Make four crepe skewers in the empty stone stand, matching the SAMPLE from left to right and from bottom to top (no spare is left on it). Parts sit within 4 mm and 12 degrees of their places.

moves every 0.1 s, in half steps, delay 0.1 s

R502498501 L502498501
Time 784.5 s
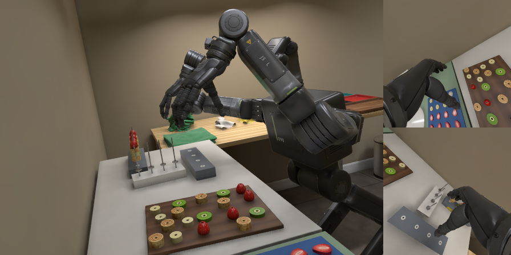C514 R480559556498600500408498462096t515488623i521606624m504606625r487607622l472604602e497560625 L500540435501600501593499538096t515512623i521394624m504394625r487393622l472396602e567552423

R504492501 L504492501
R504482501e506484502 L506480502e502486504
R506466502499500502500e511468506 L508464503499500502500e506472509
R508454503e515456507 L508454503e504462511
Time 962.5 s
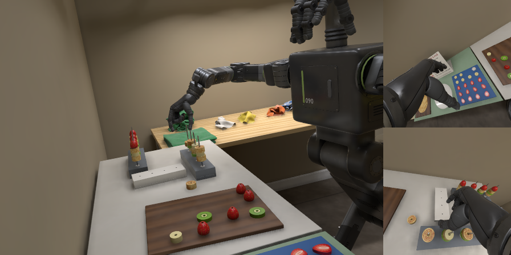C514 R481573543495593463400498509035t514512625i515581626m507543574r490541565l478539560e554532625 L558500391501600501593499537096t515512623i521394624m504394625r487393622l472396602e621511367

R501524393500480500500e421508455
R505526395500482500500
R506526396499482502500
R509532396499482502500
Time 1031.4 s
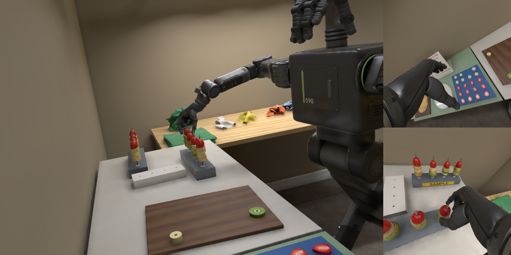C514 R484589594483593467408498539026t515519624i515575625m507544570r490541561l478540555e584529632 L558500391501600501593499537096t515512623i521394624m504394625r487393622l472396602e621511367

Rr500499503
Rr500500502l500500502
hold
R498494499l500500502
R498478499
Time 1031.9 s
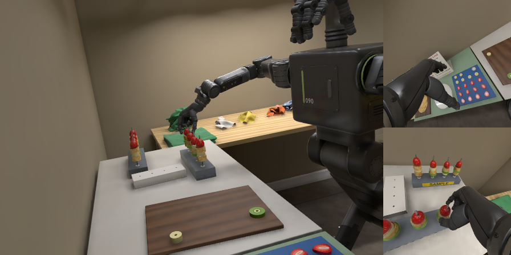C514 R484589594483593467408498539026t515518624i515575625m507544574r490540566l478540558e584529632 L558500391501600501593499537096t515512623i521394624m504394625r487393622l472396602e621511367

R501456498l501500501
R508432499
R519416502
R534410506e538502499
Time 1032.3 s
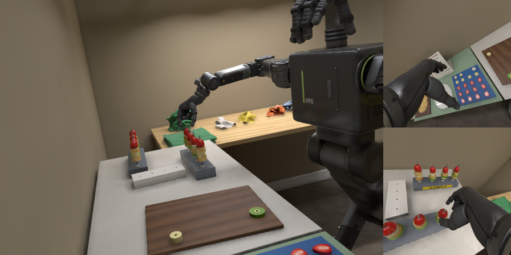C514 R485578594483593467408497540026t515518624i515575625m507544574r490540566l479540559e586529632 L558500391501600501593499537096t515512623i521394624m504394625r487393622l472396602e621511367

R545410507e542504497
R556422513e554502496
R565438514e559504492
R565458514
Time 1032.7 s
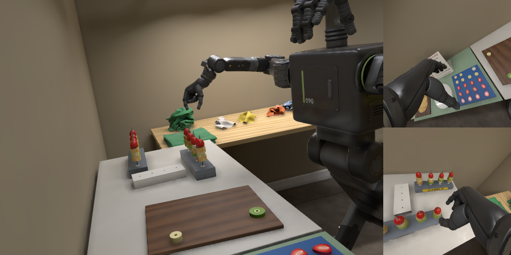C514 R496560597483593467408497540026t515518624i515575625m507544574r490540566l479540559e596529631 L558500391501600501593499537096t515512623i521394624m504394625r487393622l472396602e621511367

R557478514
R541492509
R526500505
R512502501
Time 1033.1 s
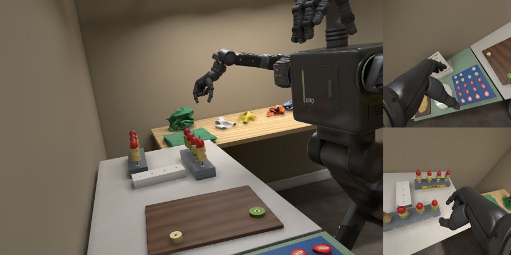C514 R507556599483593467408497539026t515518624i515575625m507544574r490540566l479540559e608530629 L558500391501600501593499537096t515512623i521394624m504394625r487393622l472396602e621511367

hold
hold
hold
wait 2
R485508481507496498500t500497500i500503500
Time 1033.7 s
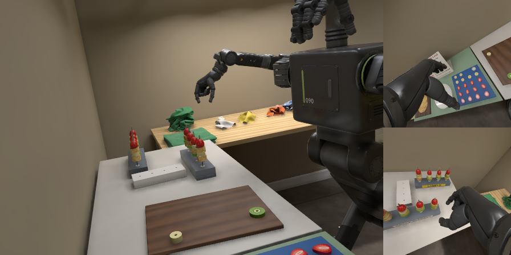C514 R508556599483593467408498539026t515518624i515575625m507544574r490540566l479540559e610530629 L558500391501600501593499537096t515512623i521394624m504394625r487393622l472396602e621511367

R468516463515492494500
R449526441522490491500
R436536429530486490500i500501500e376486514
R432544421533484490500
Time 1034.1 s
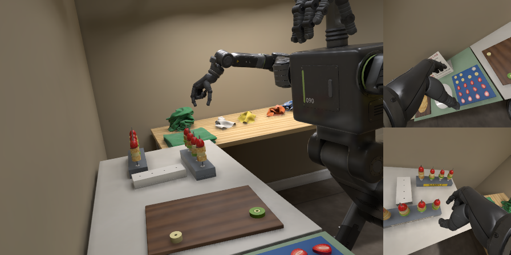C514 R503560593488596475406498535030t515516624i515578625m507544574r490540566l479540559e600526631 L558500391501600501593499537096t515512623i521394624m504394625r487393622l472396602e621511367

R436550426530486490500
R446562436526488492500
R462574451519492495500
R481578473511496499500
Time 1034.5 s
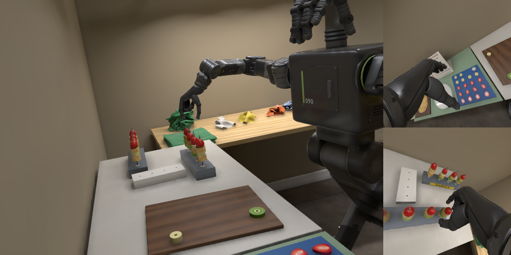C514 R490571579497600496403498524030t515515624i515578625m507544574r490540566l479540559e571527630 L557500391501600501593499537096t515512623i521394624m504394625r487393622l472396602e621511367

R494570491
R501550498500500500500
R501532498
R500522500
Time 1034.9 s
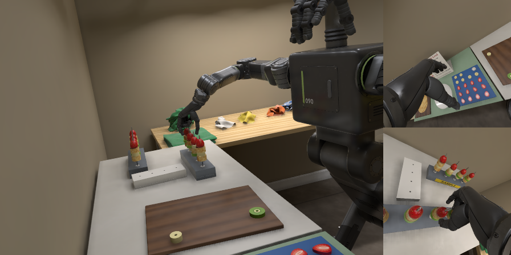C514 R487586576499600501402498522030t515515624i515578625m507544574r490540566l479540559e563528628 L558500391501600501593499537096t515512623i521394624m504394625r487393622l472396602e621511367

R498514499t500503500i500497500
Rt500509500i500491500
R500502500t500512500i500488500
R500500500t500511500i500489500
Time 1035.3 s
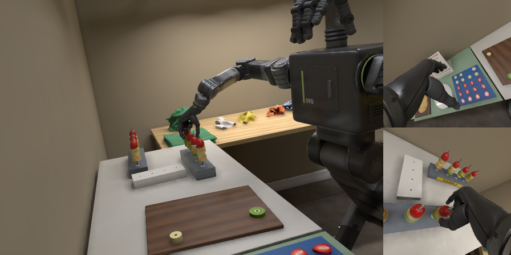C514 R487590575499600500402499522025t515519624i515574625m507544574r490540566l479540559e563529628 L558500391501600501593499537096t515512623i521394624m504394625r487393622l472396602e621511367

Rt500503499i501496499
Rt501505498i502493498m500500498r500500498l500500499
Rt501510497i502489497m500500497r500500497l500500497
Ri501490498m500500497r500500497
